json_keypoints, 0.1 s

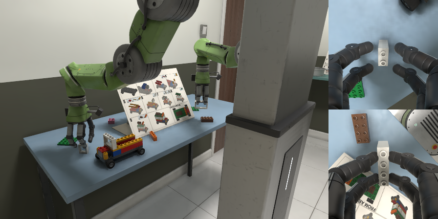R 317 -294 127, 0 -1 -100, -69 72 -1, 10, tips 19 -12 146, 18 13 146, -18 13 146, -18 -12 146. L 451 263 47, 0 0 -100, -64 77 0, 28, tips 18 23 146, 18 -22 146, -18 -23 146, -18 23 146. Base. Camera -284 539 413, 69 -66 -31, -69 -72 0
{"right": {"points": [316.4, -291.9, 247.3, 326.8, -304.3, 127.5, 306.3, -282.9, 127.2], "thumb": [18.6, -12.3, 146.0], "index": [18.4, 13.4, 146.2], "middle": [-18.4, 13.3, 145.8], "ring": [-18.4, -12.5, 146.1]}, "left": {"points": [451.3, 262.7, 167.4, 435.6, 281.3, 47.5, 466.4, 244.1, 47.4], "thumb": [18.0, 22.5, 146.1], "index": [18.4, -21.7, 145.8], "middle": [-18.4, -22.6, 145.9], "ring": [-18.4, 23.0, 145.6]}, "base": [0.0, 0.0, 0.000]}

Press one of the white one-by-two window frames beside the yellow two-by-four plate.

{"right": {"points": [316.3, -291.9, 247.3, 323.5, -300.9, 127.4, 309.6, -286.4, 127.2], "thumb": [18.6, 3.5, 138.2], "index": [18.4, -8.7, 136.2], "middle": [-18.4, -6.5, 136.0], "ring": [-18.4, 7.5, 136.3]}, "left": {"points": [451.5, 262.0, 163.7, 438.7, 277.3, 43.7, 463.9, 246.7, 43.7], "thumb": [18.0, 17.5, 144.1], "index": [18.4, -13.7, 143.8], "middle": [-18.4, -15.6, 143.9], "ring": [-18.4, 16.0, 143.6]}, "base": [-0.1, 0.0, 0.000]}
